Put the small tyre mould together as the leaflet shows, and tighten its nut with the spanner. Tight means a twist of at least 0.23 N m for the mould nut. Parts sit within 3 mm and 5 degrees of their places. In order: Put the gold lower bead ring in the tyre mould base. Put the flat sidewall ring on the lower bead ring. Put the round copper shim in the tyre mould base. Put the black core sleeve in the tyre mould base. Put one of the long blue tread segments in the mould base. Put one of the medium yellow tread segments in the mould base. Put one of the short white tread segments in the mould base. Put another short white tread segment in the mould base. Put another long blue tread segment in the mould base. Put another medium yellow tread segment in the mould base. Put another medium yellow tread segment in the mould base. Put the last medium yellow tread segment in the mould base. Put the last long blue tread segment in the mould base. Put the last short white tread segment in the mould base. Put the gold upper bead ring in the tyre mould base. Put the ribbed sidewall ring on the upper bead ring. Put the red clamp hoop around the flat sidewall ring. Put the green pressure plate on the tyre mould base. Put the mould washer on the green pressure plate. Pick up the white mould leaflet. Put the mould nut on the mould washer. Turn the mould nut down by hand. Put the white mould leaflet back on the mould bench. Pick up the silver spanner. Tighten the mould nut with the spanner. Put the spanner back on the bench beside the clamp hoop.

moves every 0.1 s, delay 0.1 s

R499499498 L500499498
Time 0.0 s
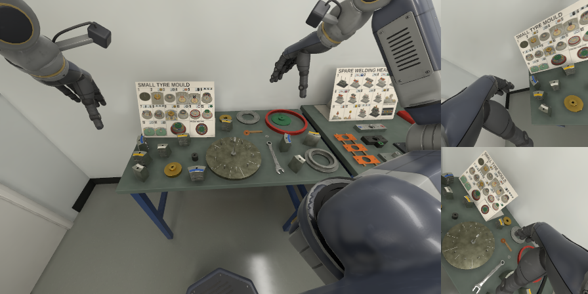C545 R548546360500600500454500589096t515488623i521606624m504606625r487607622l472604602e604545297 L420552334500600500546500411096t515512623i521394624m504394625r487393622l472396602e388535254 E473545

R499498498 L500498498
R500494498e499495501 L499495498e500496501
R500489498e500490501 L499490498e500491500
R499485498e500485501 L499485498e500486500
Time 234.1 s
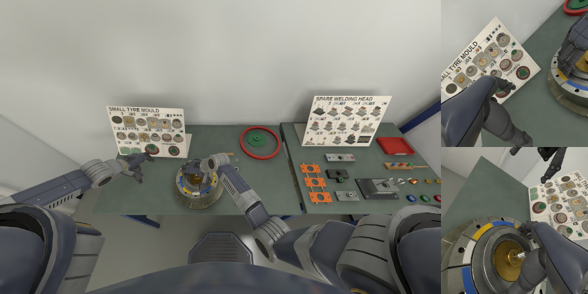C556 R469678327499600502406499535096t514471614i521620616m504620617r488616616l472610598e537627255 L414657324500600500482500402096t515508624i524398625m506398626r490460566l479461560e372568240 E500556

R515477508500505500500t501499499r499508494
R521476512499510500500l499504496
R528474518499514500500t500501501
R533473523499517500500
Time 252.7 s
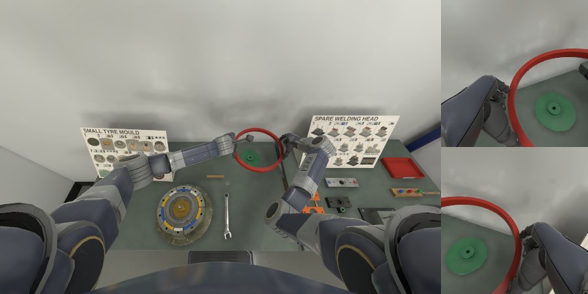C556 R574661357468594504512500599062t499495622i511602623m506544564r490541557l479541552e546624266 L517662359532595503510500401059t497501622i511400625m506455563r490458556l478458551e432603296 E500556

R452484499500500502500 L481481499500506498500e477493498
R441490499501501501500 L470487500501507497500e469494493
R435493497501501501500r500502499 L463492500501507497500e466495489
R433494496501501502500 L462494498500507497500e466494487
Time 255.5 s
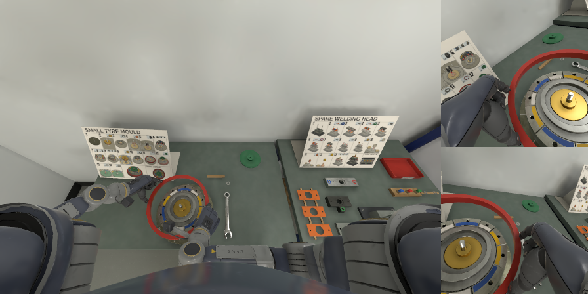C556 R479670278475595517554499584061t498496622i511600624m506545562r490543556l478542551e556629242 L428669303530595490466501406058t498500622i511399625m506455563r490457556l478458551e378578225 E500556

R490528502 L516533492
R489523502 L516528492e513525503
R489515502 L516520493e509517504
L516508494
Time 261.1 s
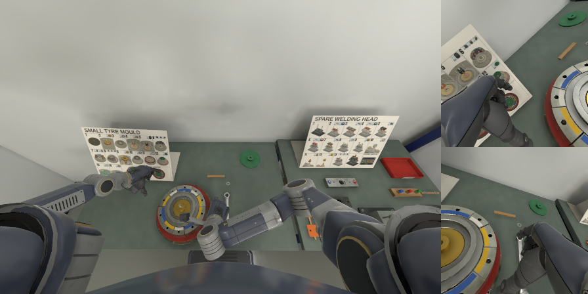C556 R489674286480598505538503593073t515487623i515606624m506544574r490540566l479539559e562616283 L419668316513599494470498404072t515512623i515395624m506456574r490460566l478461559e373571240 E500556

R508480518499496494500 L493478512503494507500
R510473527498494490500 L491479515503494507500
R512469533498493488500e503480523 L493482516503495506500
R511476529499495491500e504481520 L496490509501497503500
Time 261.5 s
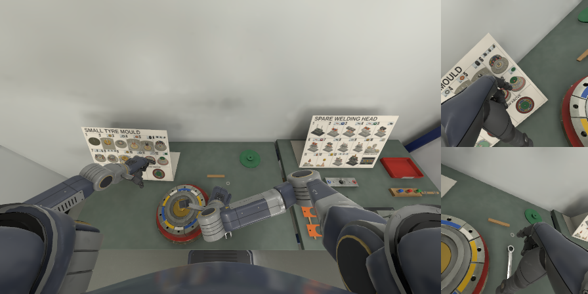C556 R493663298493600501530501595073t515487623i515606624m506544575r490540566l479539559e564608293 L415658324502600500481500402072t515512623i515395623m506456574r490460566l479461560e375578234 E500556

R508486520499497495500 L500497502500499501500
R505494509
hold
hold
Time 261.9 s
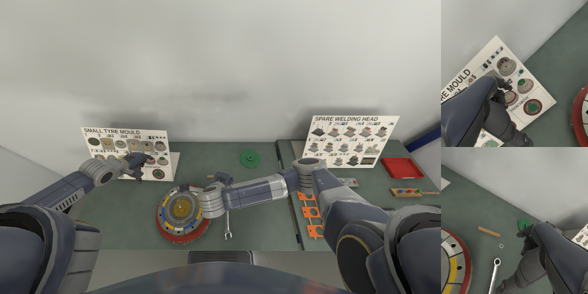C556 R496658305500600499526501597073t515487623i515606624m506544575r490540566l479539559e566605294 L414656325500600500482500402072t515512623i515395623m506456574r490460566l479461560e375578233 E500556

hold
hold
hold
R502500500 L502500500
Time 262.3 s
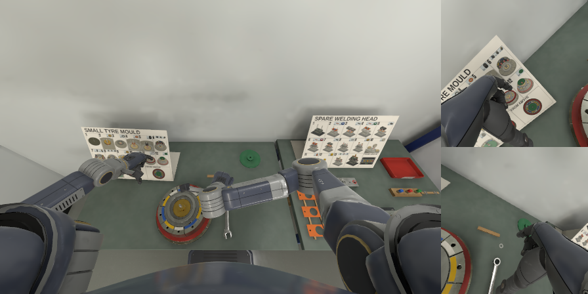C556 R497658305500600500526500597073t515487623i515606624m506544575r490540566l479539559e566605295 L414656325500600500482500402072t515512623i515395623m506456574r490460566l479461560e375578234 E500556

L503500499
hold
hold
R501500499
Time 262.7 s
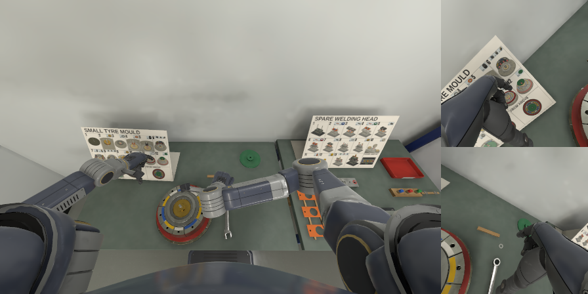C556 R497658305500600500526500596073t515487623i515606624m506544575r490540566l479539559e566605295 L415657325500600500482500402072t515512623i515395623m506456574r490460566l479461560e376579234 E500556

hold
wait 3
Ri502500500m500500508
Ri505500500m499506527
Ri507500500m499533544
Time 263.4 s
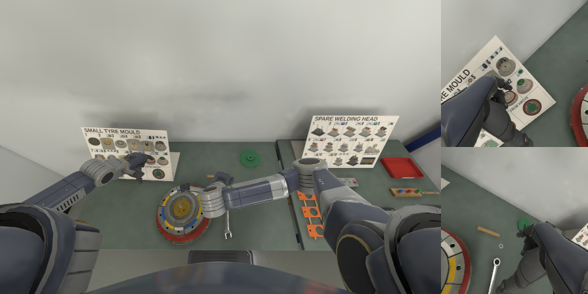C556 R497658305500600500526500596072t515487623i516606624m506543577r490540566l479539559e566605295 L415657325500600500482500402072t515512623i515395623m506456574r490460566l479461560e376579234 E500556

Ri506501500m501557539
Rm501552520
Rm501528503
Rm500511499
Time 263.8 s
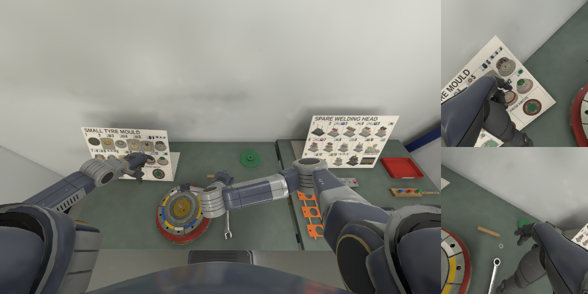C556 R497658305500600500526500596096t515487623i523606624m506595626r490540566l479539559e566605295 L415657325500600500482500402072t515512623i515395623m506456574r490460566l479461560e376579234 E500556

hold
hold
hold
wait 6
R507500518500496500500t500507502i500495502m500496501
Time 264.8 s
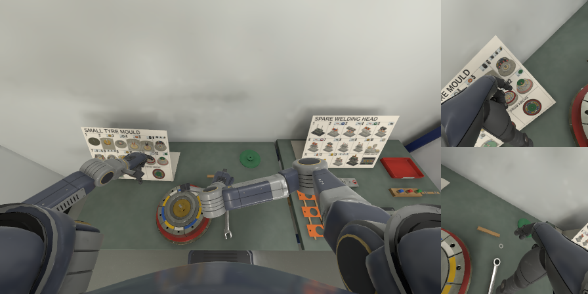C556 R497658305500600500526500596096t515487623i523606624m506606625r490540566l479539559e566605295 L415657325500600500482500402072t515512623i515395623m506456574r490460566l479461560e376579234 E500556

R513500538500492500500t500516502i500484502m500488501e524481509
R517499549500490500500t500516501i500485501m500488500e529475510
R519499554500490500500t500511500i500490500m500489500e529474508
R520499556500489500500t500499500i500503500m500499500e526476505
